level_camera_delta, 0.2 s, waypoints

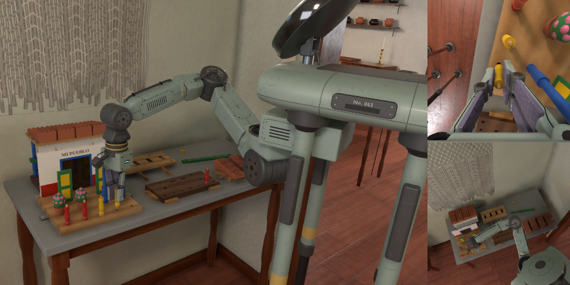R -254 537 1005, 0 100 0, -82 0 58, 12. Base. Camera 590, 2 33 94, 100 -7 0

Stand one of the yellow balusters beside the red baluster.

R523475518500504500488 B500500500
